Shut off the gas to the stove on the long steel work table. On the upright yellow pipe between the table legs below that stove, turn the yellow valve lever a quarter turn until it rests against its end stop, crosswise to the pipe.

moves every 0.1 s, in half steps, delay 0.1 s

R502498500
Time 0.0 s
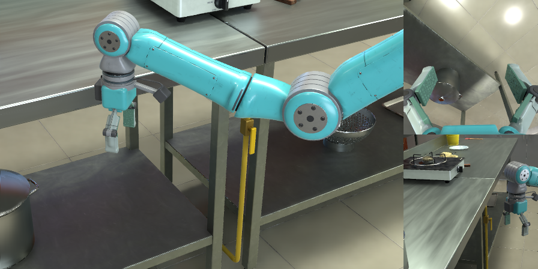C530 R465680551500600500476500403096

R506500503501500504500
R512506510502502511500
R527516521505504519500
R539526533509508528500
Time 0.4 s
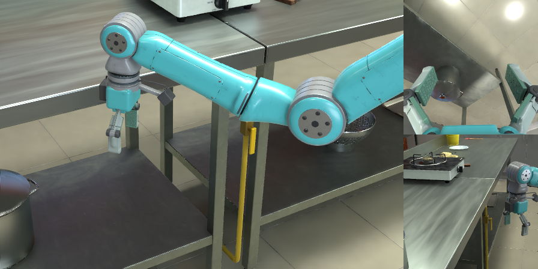C530 R467682553495600501475500403096

R553534544510510532500
R562540552512512535500
R565544557512514533500
R568546559513514529500
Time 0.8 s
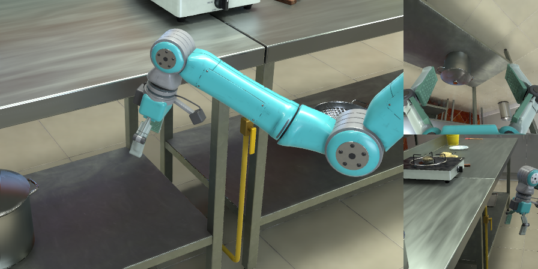C530 R479690563471595511467501406096

R572548562513516527500
R572548562513516527500
R572548562514516525500
R572546562513518521500
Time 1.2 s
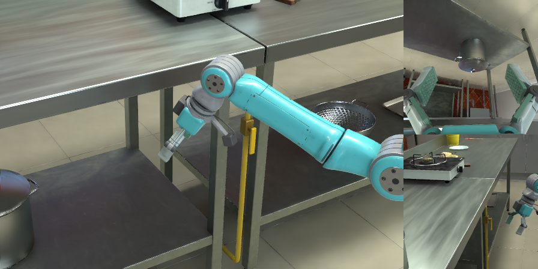C530 R494701577455586523456502410096

R572546562513518519500
R572548562515518519500
R572548562515518519500
R570546564515518519500
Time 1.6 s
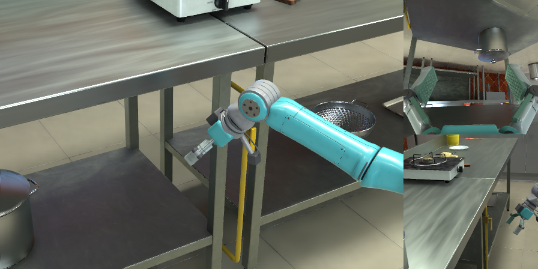C530 R510712591447576538444503417096

R570548564515518519500
R572548564515518517500
R572546564517518517500
R570548564517518517500
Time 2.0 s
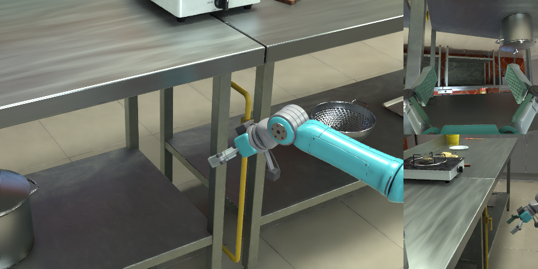C530 R525722605443564552434503425096

R569548566519518518500
R571548566519518516500
R569546567519516516500
R569546567521516518500
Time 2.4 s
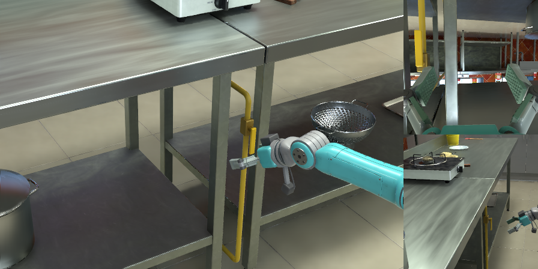C530 R540733619444548567424503435096

R569546569521516518500
R569546569521516516500
R565542567521514516500
R558536559519510516500
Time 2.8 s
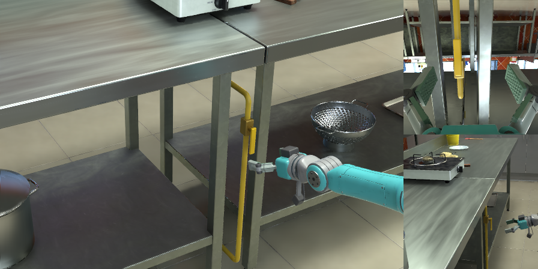C530 R554743634447529580417502444096

R544526547514506513500
R527516529507504507500
R514508515504502503500
hold
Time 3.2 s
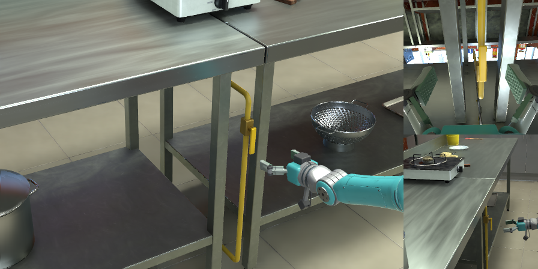C530 R562749642448518584415500447096

hold
hold
hold
hold
R502496498
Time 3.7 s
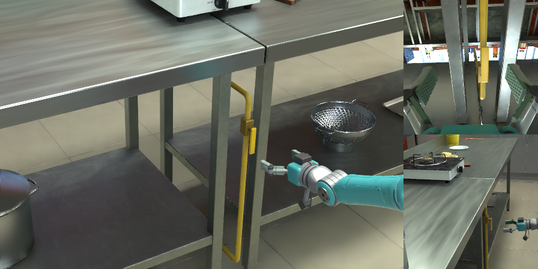C530 R562749643448518584415500447096

hold
hold
R496496501500500502460
R475494512500500502460
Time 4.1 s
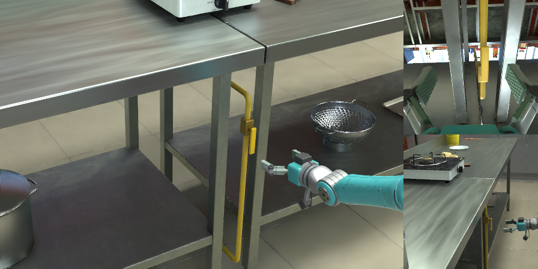C530 R562749643448518584415500447096

R455492524500502500460
R445490535
R444494539500502500460
R454494540500500500471
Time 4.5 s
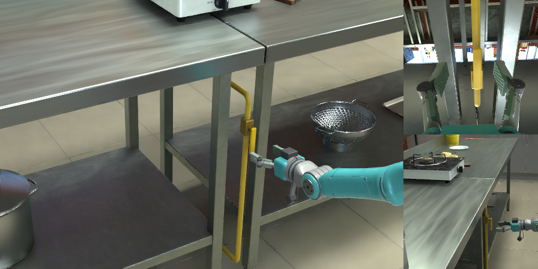C530 R553748649449517584414500448056

R467494535
R481496525
R489498514
R497498508
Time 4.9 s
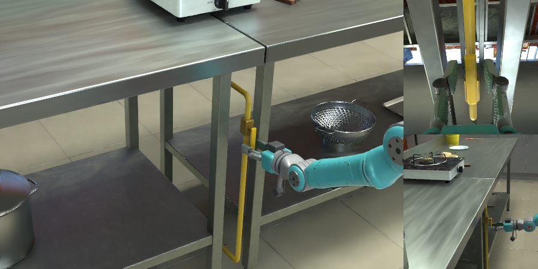C530 R546747655449517584414500448038

hold
hold
R500496498500500500462
hold
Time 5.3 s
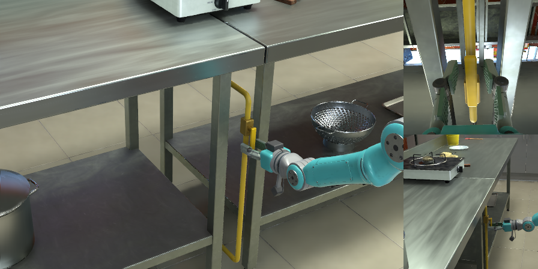C530 R546747656449517584414500448038

hold
hold
hold
hold
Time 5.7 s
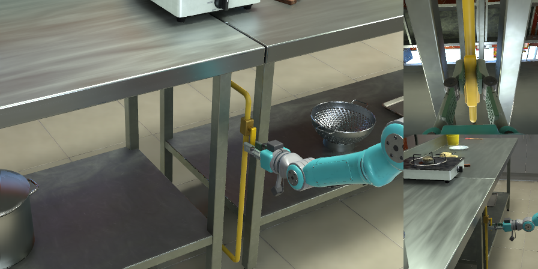C530 R545747656449517584414500448015

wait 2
R495498495491500515500
R489496492483500527500
R486496489480500533500
R486494489479500535500
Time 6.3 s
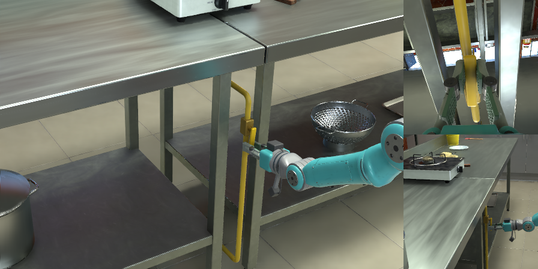C530 R544747655447517583415488449015

R486492489479500535500
R485492491479500535500
R487490492479500535500
R487488492479500535500
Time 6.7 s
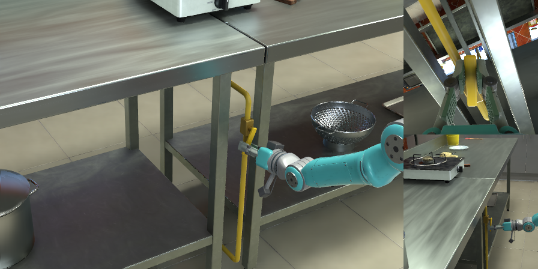C530 R541746653444516581421459453015

R487488492479500535500
R487486492479498535500
R489486492480498533500
R489484492482500533500
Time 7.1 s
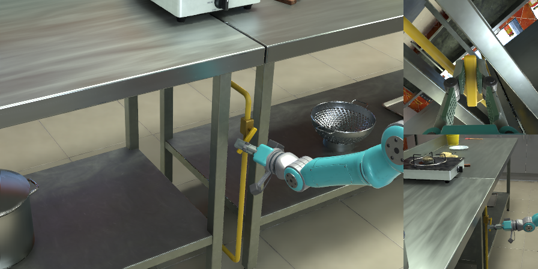C530 R538744652440513579435434462015

R491482494481500535500
R491482494479500535500
R493482495479498535500
R493480495481498535500
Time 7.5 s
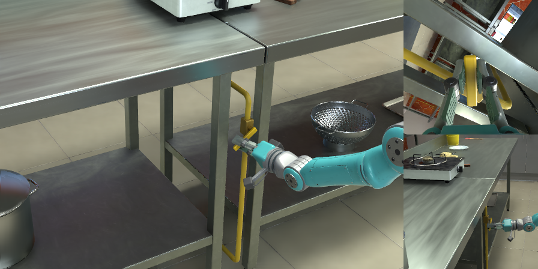C530 R536741650437510577455415474015

R495480495482500533500
R494480497481500535500
R496478497481500535500
R496478497482500533500
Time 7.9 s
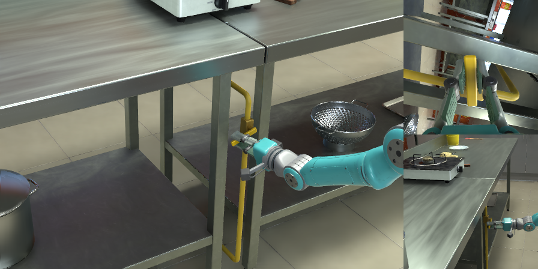C530 R535738649435505576478403487015

R498480498482500531500
R498482498485500526500
R500488500493500515500
hold
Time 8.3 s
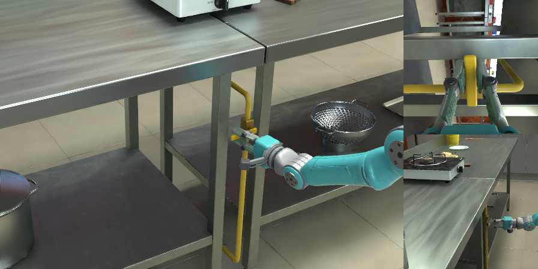C530 R535735649435501576500400501015

hold
R500494500499500504521
hold
hold
hold
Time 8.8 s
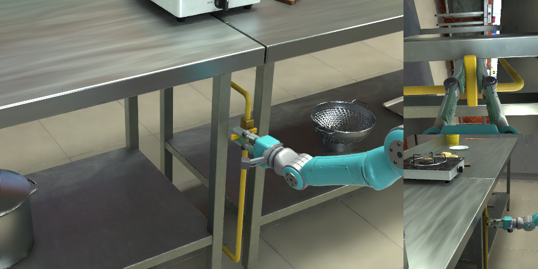C530 R535735649434500576501400501016

R500496498
hold
R503496496500500500540
R511496484500500500540
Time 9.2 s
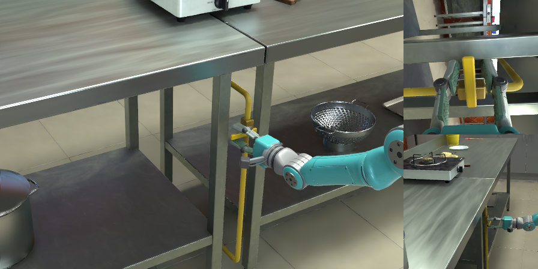C530 R534734649435500576502400501039

R523498465500500500540
R537500444500500500535
R544498429
R544498429
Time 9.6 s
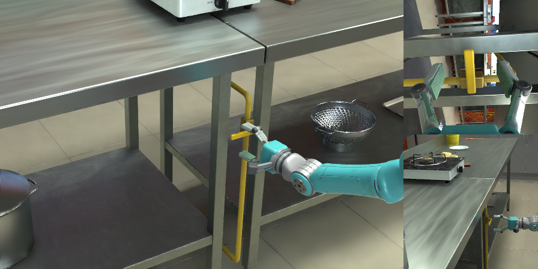C530 R540734640434500576502400502080

R537496440
R526496458
R515498474
R506498489
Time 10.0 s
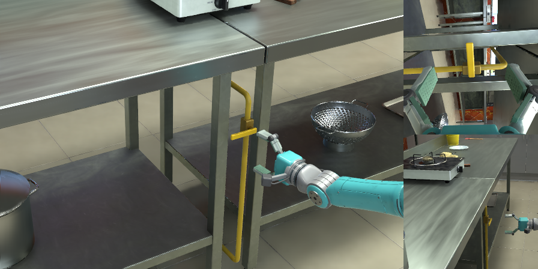C530 R547734629435500576502400502096

hold
hold
hold
hold
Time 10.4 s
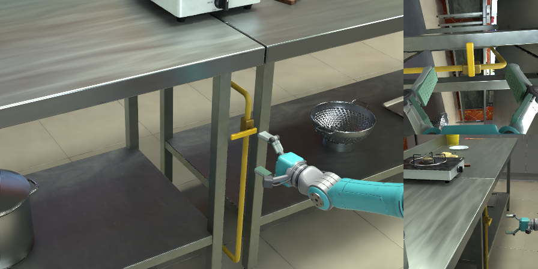C530 R547734628434500576502400501096

hold
hold
hold
hold
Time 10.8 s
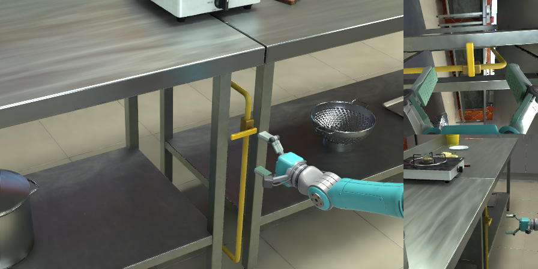C530 R547734628434500576502400501096

done
